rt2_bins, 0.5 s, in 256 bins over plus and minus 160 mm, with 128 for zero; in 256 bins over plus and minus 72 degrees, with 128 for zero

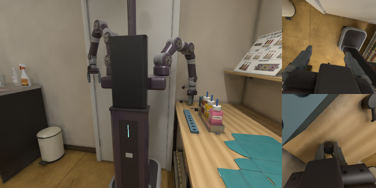R 334 -451 32, 0 0 -100, -87 50 0, 27. L 199 442 231, 0 0 -100, 0 -100 0, 94. Base. Camera -907 -223 394, 95 19 -23, 19 -98 -1

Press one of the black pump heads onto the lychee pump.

0 60 125 179 128 128 134 227 128 128 128 128 128 128 0 128 128 128
